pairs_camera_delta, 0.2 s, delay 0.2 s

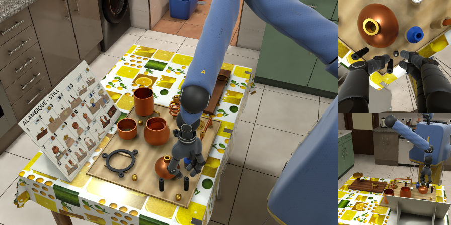R 61 220 1216, 0 74 67, 90 -29 32, 24, tips 0 -24 177, 15 22 178, -15 22 178. Base. Camera 1046, 0 -74 -67

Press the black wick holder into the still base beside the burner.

position x=+0 y=+15 z=+13 rotation rx=+0.0 ry=-0.1 rz=+0.1 grip=+1 thumb thumb_x=+0 thumb_y=+0 thumb_z=+0 index index_x=+0 index_y=+0 index_z=+0 middle middle_x=+0 middle_y=+0 middle_z=+0
